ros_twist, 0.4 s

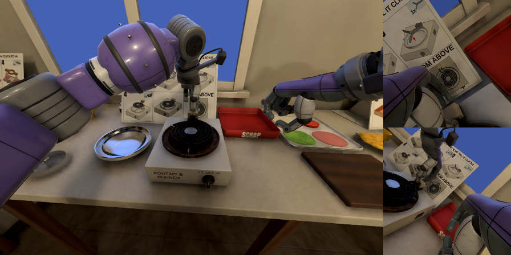R 495 -176 137, 19 7 -98, 91 36 21, 2, tips 18 34 104, 19 59 106, 6 43 71, -10 40 64. L 636 23 101, -14 0 -99, -99 1 14, 33, tips 15 -23 124, 24 -71 125, 6 -71 125, -10 -40 66. Base. Head 3 33. Camera 220 5 296, 84 5 -54, 6 -100 0

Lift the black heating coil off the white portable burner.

right_twist: {linear: {x: 0.000, y: 0.000, z: 0.000}, angular: {x: 0.00, y: 0.00, z: 0.00}}
right_gripper: {position: 0.008}
right_thumb: {thumb_x: -0.001, thumb_y: -0.008, thumb_z: 0.004}
right_index: {index_x: -0.001, index_y: 0.008, index_z: 0.004}
right_middle: {middle_x: 0.000, middle_y: 0.001, middle_z: 0.004}
right_ring: {ring_x: 0.000, ring_y: 0.000, ring_z: 0.004}
left_twist: {linear: {x: 0.000, y: 0.000, z: -0.010}, angular: {x: 0.00, y: 0.00, z: 0.00}}
left_gripper: {position: 0.028}
left_thumb: {thumb_x: 0.002, thumb_y: -0.010, thumb_z: -0.002}
left_index: {index_x: 0.000, index_y: 0.008, index_z: 0.000}
left_middle: {middle_x: 0.000, middle_y: 0.005, middle_z: 0.000}
left_ring: {ring_x: 0.000, ring_y: 0.000, ring_z: 0.000}
cmd_vel: {linear: {x: 0.000, y: 0.000}, angular: {z: 0.000}}
head: {pan: 0.00, tilt: 0.00}
